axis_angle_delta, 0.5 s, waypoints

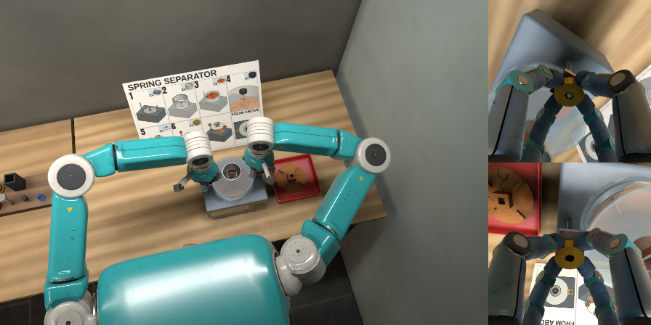R 360 -240 172, 0 0 -100, 62 78 0, 20, tips 0 -16 122, 16 0 123, 0 17 123, -17 0 123. L 360 -79 161, 0 0 -100, 19 98 0, 20, tips 0 16 123, 17 0 122, 0 -17 122, -17 0 122. Base. Camera -77 -110 1246, 39 -8 -92, -21 -98 -1

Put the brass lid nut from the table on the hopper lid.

right position: 0.0 0.0 -0.6; rotation: -0.19 0.61 -0.77 0.1; gripper: 0.5; thumb: 0.0 1.4 -0.8; index: -2.5 0.1 -1.6; middle: 0.0 -2.4 -1.4; ring: 2.3 0.1 -1.3
left position: 0.0 0.0 0.0; gripper: 0.5; thumb: 0.0 -2.0 -1.2; index: -2.7 -0.2 -1.7; middle: 0.1 3.1 -2.2; ring: 2.9 -0.1 -1.9
base: 0.0 0.0 0.0
